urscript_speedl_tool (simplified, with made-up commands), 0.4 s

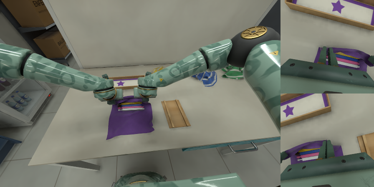R 19 441 360, -4 89 45, 100 1 7, 2. L -146 440 342, -4 89 44, 100 0 10, 8. Base. Head -6 49. Camera 1308, 0 75 66, 100 0 0

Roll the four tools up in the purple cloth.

right: speedl(in_tool([-0.056, 0.002, 0.000, 0.01, 0.23, 0.00]), a=5)
right: rq_move(255)
left: speedl(in_tool([-0.055, -0.001, -0.001, 0.02, 0.24, 0.00]), a=5)
left: rq_move(245)
set_base([0.000, 0.000, 0.000])
set_head([0.00, 0.00])
